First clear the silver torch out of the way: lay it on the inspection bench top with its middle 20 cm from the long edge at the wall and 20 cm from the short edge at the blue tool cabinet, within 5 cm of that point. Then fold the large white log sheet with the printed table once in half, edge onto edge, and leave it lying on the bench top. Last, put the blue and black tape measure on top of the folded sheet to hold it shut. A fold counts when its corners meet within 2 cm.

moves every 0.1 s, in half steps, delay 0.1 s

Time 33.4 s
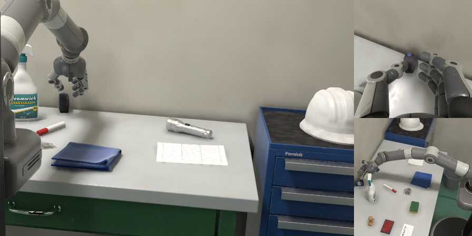C515 R404607737482573566597500526027t500475676i530526678m500525678r470526678e406523598

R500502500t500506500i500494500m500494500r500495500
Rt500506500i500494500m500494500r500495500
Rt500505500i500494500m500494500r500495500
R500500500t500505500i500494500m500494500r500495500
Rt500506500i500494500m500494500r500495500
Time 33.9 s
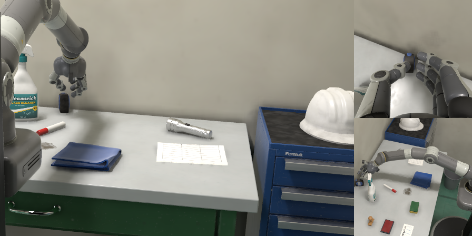C515 R404607737482573566597500526012t500482676i530517678m500517678r470519678e406524598

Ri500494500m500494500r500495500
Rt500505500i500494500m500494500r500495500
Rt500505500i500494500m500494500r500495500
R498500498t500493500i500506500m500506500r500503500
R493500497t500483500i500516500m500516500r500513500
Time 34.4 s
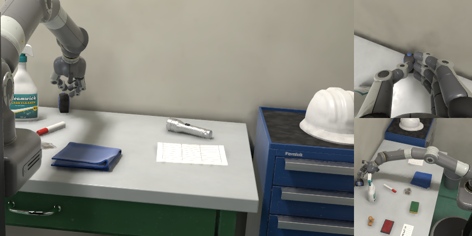C515 R404607737482573566597500526000t500488676i530510679m500511679r470513678e406523598

R490500497t500478500i500523500m500519499r500521500
R488500498t500478500i500517500m500517500r500518500
R488502498t500499500i500500499m500501500r500500499
Rt500497500i500502500m500504500r500502500
R498500498t500493500i500508500m500509500r500507500
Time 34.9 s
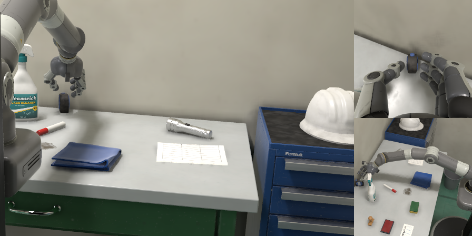C515 R401607736482573566597500526035t500469676i530527678m500527678r470528678e404523598

Ri500511500
hold
hold
hold
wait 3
R499520506500498500500t500501500m500499500r500499500
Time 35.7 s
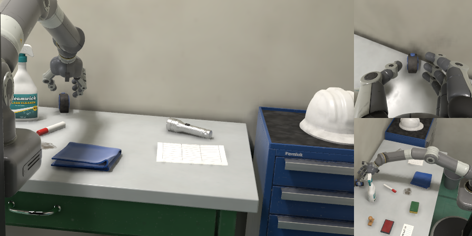C515 R401607736482573566597500526055t500460677i530538678m500538678r470538678e404522598

R496538513t500506498i500497499m500497499r500497499
R496548517t500504500i500496500m500496500r500496500
R496544517t500506498m500497499r500497499
R496540513502498500500t500512497i500494499m500494499r500494499
R496534513t500500501i500499500m500499500r500499500
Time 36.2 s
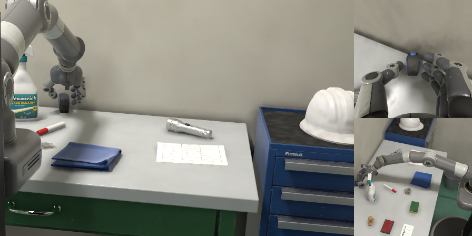C515 R400617739482574565596500527047t500465675i530535678m500535678r470535678e405534602

R499520508t500497501
hold
hold
R500500498t500504500i500496500m500496500r500496500
Rm500495500
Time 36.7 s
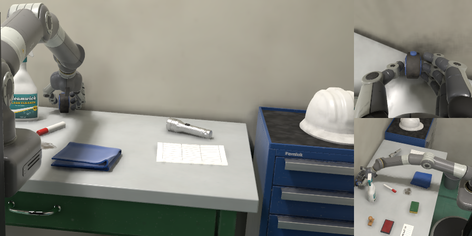C515 R400621741481573566596500528046t500464676i530534678m500534678r470534678e405537603

Ri500495500r500496500
Rt500505500i500495500m500495500r500496500
Rt500505500i500496500m500495500r500496500
Ri500495500r500496500
Rt500505500i500496500m500495500r500496500
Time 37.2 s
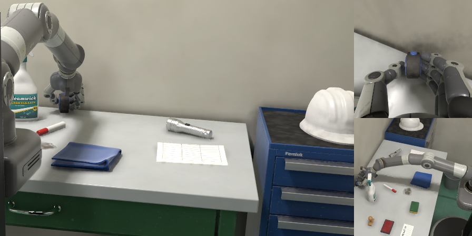C515 R400621741481573566596500528032t500471676i530527678m500526678r470527678e405537603

Rt500505500i500496500m500501500r500496500
Rt500499500i500501500m500501500r500499500
R500500500t500506498i500497499m500496499r500497499
Rt500513495i500493498m500492498r500494498
Rt500520493i500489497m500489497r500491497
Rr500491497
Rm500490497r500490497
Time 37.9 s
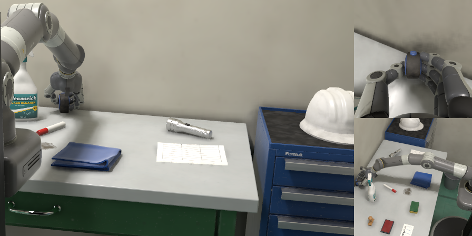C515 R400621741481573566596500528027t500475675i530524678m500524678r470525678e405537603

hold
Ri500490497
hold
R500496500
R502480500
R504460497
R508450489
R516452482
R521460481e502456486
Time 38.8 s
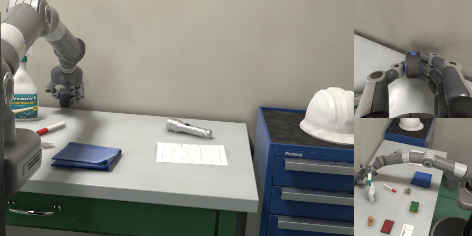C515 R401613739481573566596500527027t500475675i530524678m500524678r470525678e406529600

R522468483
R511482490
R503494495
hold
hold
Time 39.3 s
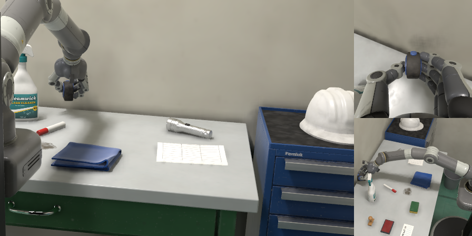C515 R405608736481573566596500528027t500475675i530524678m500524678r470525678e406524599

hold
hold
R520498483500502500500
R541496464500504500500
R561494445500506500500
R571496433500506500500
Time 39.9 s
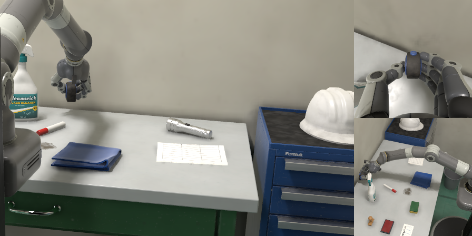C515 R411608731483573566597500525027t500475675i530524678m500524678r470525678e411516595

R576498426500506500500
R578498426498508500500
R578496426498508502500
R577498428498506502500
R579498428498506500500
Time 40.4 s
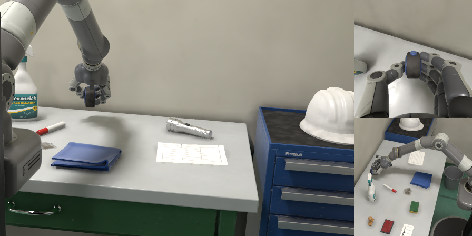C515 R432608711488573567598500518027t500475675i530524678m500524678r470525678e428501582

R579498428500508500500
R576498426500508500500
R578498426498506500500
R579498428498506502500
R577498428500508502500
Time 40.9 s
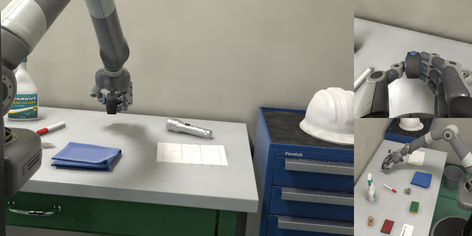C515 R454607691493573568599500511027t500475675i530524678m500524678r470525678e445494567

R579498428500508500500
R579496428500506500500
R577496428498506500500
R577498428498508500500
R577498428500508502500
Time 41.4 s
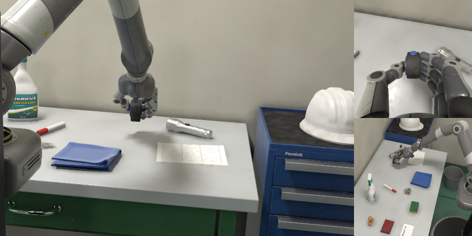C515 R476607671498573568600500504027t500475675i530524678m500524678r470525678e456490552

R578498426500508500500
R578498426500506500500
R577498428500506500500
R579498428500508500500
R577498428500508500500
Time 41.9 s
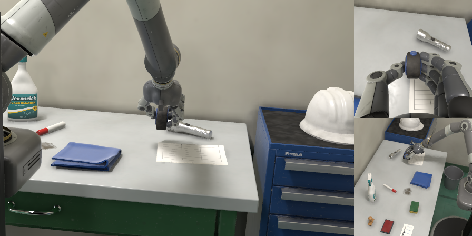C515 R498606651503573568600500496027t500475675i530524678m500524678r470525678e464489537

R577500428500508500500
R573506433500508500500
R557526447
R536546467500504500500
R518552483
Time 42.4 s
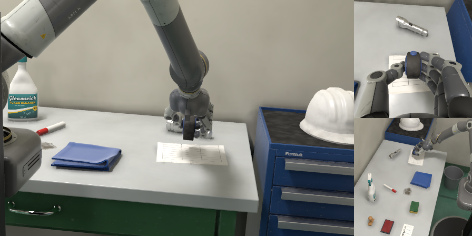C515 R517611634507573568600500490027t500475675i530524678m500524678r470525678e471493528

R505546493
R500534498500500500500
R498524500t500513496i500492498m500492498r500492498
R500512500t500505498i500497499m500497499r500497499
Rt500499500i500501500m500501500r500501500
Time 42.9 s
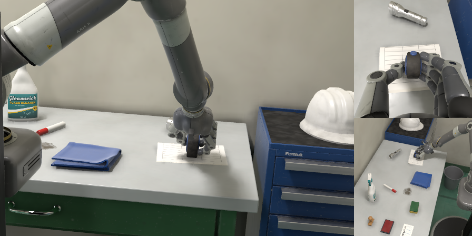C515 R518621633507573568599500490027t500474675i530524678m500525678r470525678e478500527

Rt500498500i500502500m500502500r500502500
Rt500497500i500504500m500504500r500504500
Rt500496500i500504500m500504500r500505500
Rt500490500i500509500m500509500r500508500
hold
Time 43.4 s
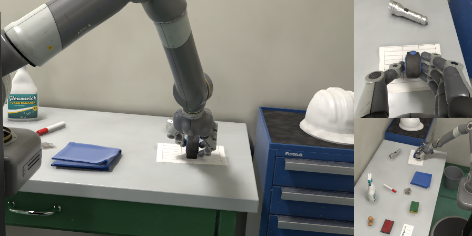C515 R518621632507573568599500489038t500469676i530530678m500530678r470531678e478499526

hold
Rt500497500r500502500
hold
hold
R498474488t500496500i500505500m500504500r500505500
R497446476t500490500i500511500m500510500r500511500
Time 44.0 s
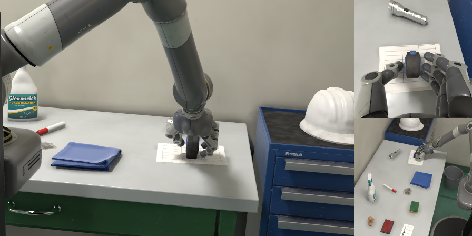C515 R518621632507573568599500490050t500462676i530535678m500535678r470535678e476498526

R495422464t500490500i500510500
R492412461
R496408460
R495414462
R495432468
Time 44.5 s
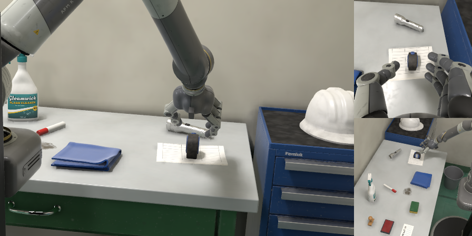C515 R517598622508573568599499489069t500453676i530545678m500545678r470545678e459480521

R497454480
R501478490
hold
hold
hold
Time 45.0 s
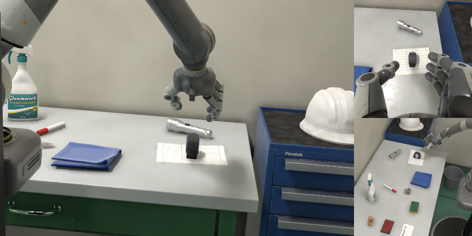C515 R517589618507573568599500489069t500453676i530545678m500545678r470545678e454477520

hold
hold
hold
hold
hold
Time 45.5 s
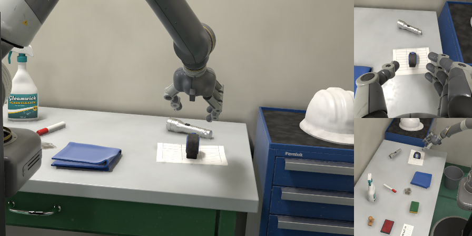C515 R517589618507573568599500490069t500453676i530545678m500545678r470545678e454477520

hold
hold
